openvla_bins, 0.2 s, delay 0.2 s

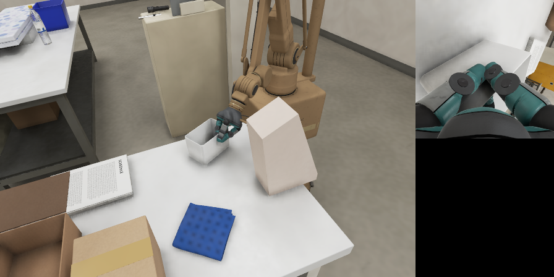R 51 -4 1013, -45 89 6, -85 -41 -32, 0, tips 0 -7 118, 9 5 120, -12 7 121. Camera 737, -9 -76 -64

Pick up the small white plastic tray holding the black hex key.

124 118 123 128 128 128 0 128 128 127 128 128 127 128 128 127
